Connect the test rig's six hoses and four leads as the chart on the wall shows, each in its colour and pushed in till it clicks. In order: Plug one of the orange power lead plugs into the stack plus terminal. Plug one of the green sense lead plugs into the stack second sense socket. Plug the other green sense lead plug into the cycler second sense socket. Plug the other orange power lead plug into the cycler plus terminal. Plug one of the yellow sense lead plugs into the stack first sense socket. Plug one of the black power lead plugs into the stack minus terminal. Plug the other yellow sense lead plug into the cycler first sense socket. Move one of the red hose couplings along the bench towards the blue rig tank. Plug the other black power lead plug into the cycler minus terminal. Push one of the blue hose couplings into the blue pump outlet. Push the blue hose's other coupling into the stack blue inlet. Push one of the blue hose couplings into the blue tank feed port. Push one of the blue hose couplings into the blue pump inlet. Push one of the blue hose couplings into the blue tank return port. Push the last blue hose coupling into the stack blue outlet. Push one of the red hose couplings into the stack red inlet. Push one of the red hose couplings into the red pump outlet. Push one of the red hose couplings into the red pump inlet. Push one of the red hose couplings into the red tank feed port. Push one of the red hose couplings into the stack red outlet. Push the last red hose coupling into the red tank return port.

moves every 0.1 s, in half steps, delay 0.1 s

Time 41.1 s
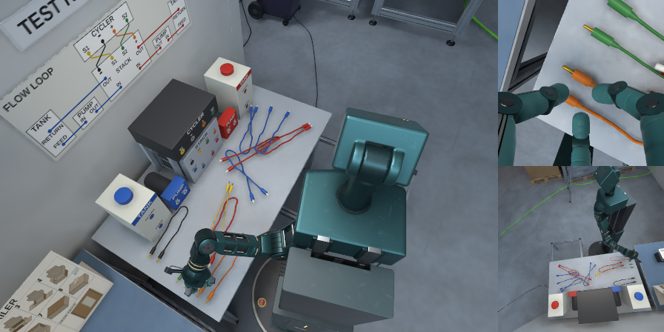C560 R436789291491599485553517583027t500478653i519511652m481511652e511760318

R495558490500502500500
R498552495
R501540498
R500522500
R500508500499500502500t500503500i498499500m502499500
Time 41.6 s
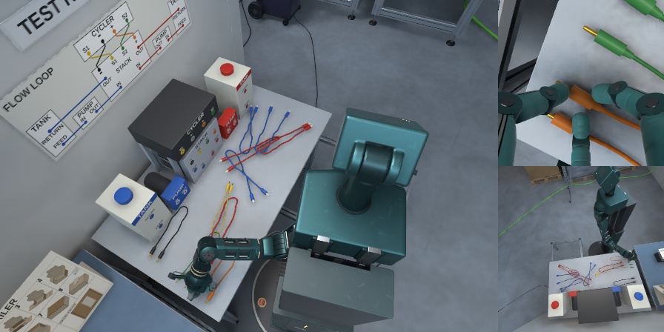C560 R436802289491599486553517583027t500478653i519511652m481511652e514761317

R500502500497500501500t500506500i496498500m504498500
R500504500497500503500
R501506503497500503500t500500499i496497500m504497500
R501506503497500503500t500500499i498499500m502499500
Rt500505498i496498498m504498498
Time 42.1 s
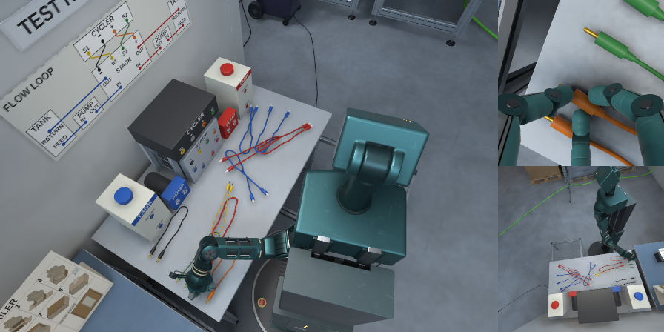C560 R435803290489598483553520582018t500481652i514508653m485508653e516762318

R502504501497500501500t500509498i493496496m507496496
R504502501490500505500
R505502504481500512500t500505499i496497498m505497498
R506502507471500521500
R506500507463500525500
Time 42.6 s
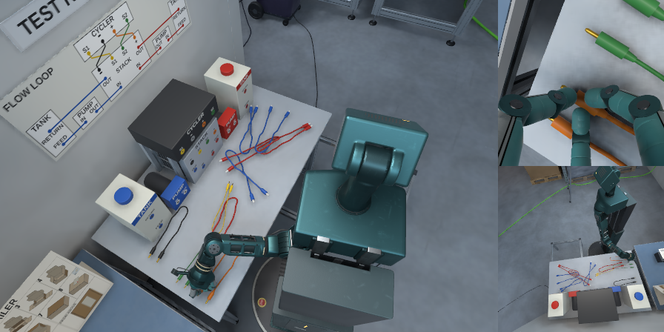C560 R435803290482595473551532580011t500486652i512507651m488507651e519763319

R506500507458500527500i496498498m504498498
R504502508458500527500t500502499
R504502508458500527500i495497497m505497497
R504502506461500526500
R502504505466500522500t500501499
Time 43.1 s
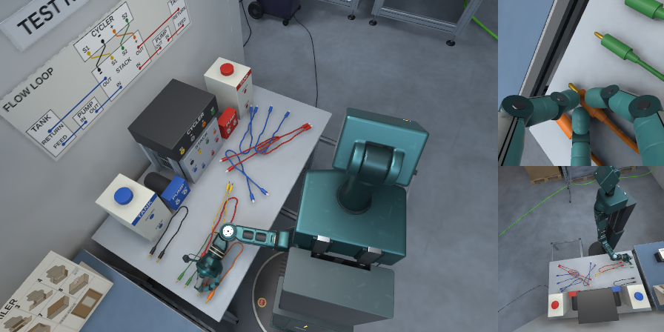C560 R436802290462572442539569561008t500490650i512507651m488507651e529765323

R500504504475500514500
R499502502486500508500
R500500500495500502500
hold
hold
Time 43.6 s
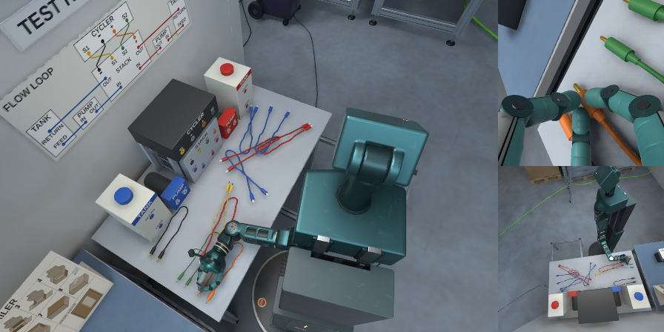C560 R436802291456559432532581549008t500491649i512507651m488507651e529765324

hold
Rt500505497i488493493m512493493
R502500501t500507496i485492491m515492491
Rt500500499i492495494m508495494
Rt500486504i504502499m496502499
Rt500477506i512507502m488507502
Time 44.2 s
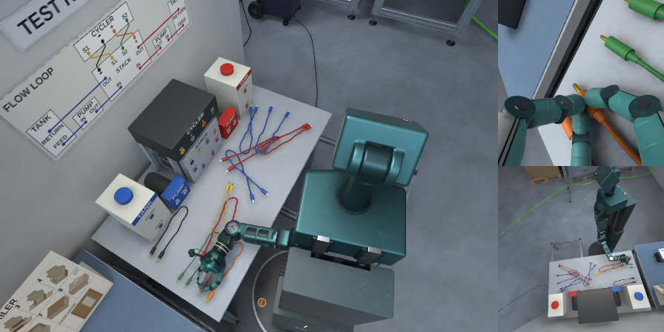C560 R436802291456559432532581549006t500494647i512507650m488507651e529765324

Rt500481504i514508502m486508502
Rt500489502
Ri505503501
hold
R500498500
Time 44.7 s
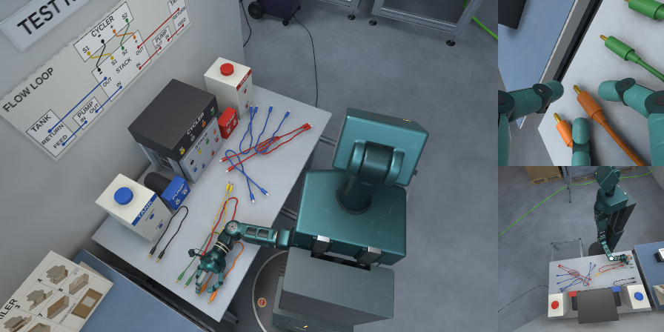C560 R436802291456559432532581549041t500471653i525514652m475514652e529765324

R500484500m499501501
R500470500
R500464500m501500500
R500468500
R500480500
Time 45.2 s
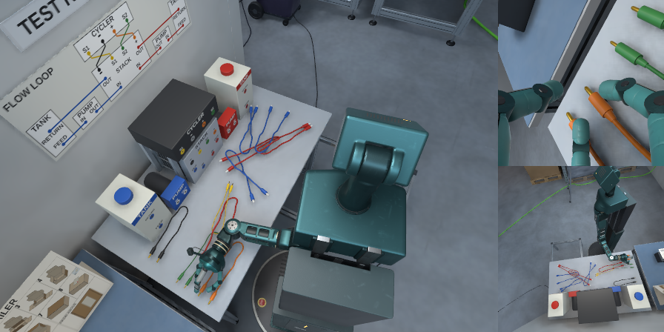C560 R436796291456559432532581549042t500471653i525514653m474515653e530766323

hold
hold
hold
R500478500
R500456500502500501500t500503500i497499500m502499500
R500442500508500496500t500505500i496497500m504498500
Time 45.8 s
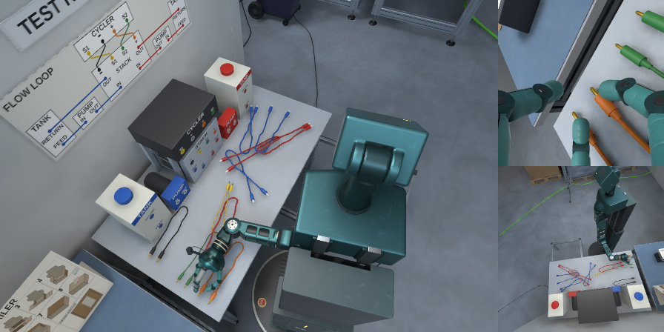C560 R436793291456559432532581549041t500471653i525515653m475515652e531766323

R502444501517500494500t500505500m504498500
R502464501530500488500t500504500i496497500m504498500
R500490500541500481500t500503499i496498499m504498499
R499504502548500475500t500510496i487493494m512493495
R499506502549500471500t500502499i498499499m502499499
